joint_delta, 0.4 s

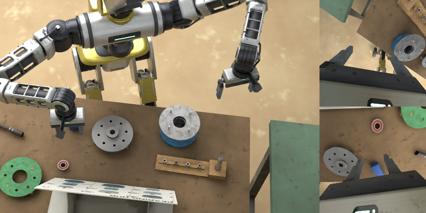R joints 81 66 -69 125 -85 103 -111, 350 -256 904, 0 0 -100, -18 -98 0, 62. L joints -22 126 30 106 122 -85 31, 390 327 999, 0 0 -100, 0 -100 0, 110. Torso joints 308. Base. Camera 1249 -288 2466, -50 20 -84, 28 96 6

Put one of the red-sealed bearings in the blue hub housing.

R494500497483489495496500
